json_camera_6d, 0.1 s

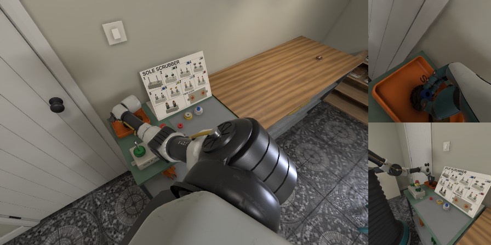R -333 -7 901, 0 61 79, -77 -50 39, 17, tips 15 32 124, 24 65 125, 6 64 125, -10 40 63, -21 39 57. Base. Head -57 52. Camera 750, 0 -61 -79
{"arm": {"position": [-0.333, -0.007, 0.901], "rotation": [-0.632, 0.615, -0.470, -0.775, -0.499, 0.388], "gripper": 0.017, "thumb": [0.015, 0.032, 0.124], "index": [0.024, 0.065, 0.125], "middle": [0.006, 0.064, 0.125], "ring": [-0.010, 0.040, 0.063], "little": [-0.021, 0.039, 0.057]}, "base": [0.000, 0.000, 0.000], "head": [-0.998, 0.911]}

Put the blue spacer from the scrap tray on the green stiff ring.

{"arm": {"position": [-0.329, -0.019, 0.874], "rotation": [-0.601, 0.635, -0.487, -0.800, -0.473, 0.370], "gripper": 0.002, "thumb": [0.016, 0.038, 0.122], "index": [0.024, 0.061, 0.124], "middle": [0.006, 0.062, 0.124], "ring": [-0.010, 0.040, 0.060], "little": [-0.020, 0.039, 0.055]}, "base": [0.000, 0.000, 0.000], "head": [-0.995, 0.911]}
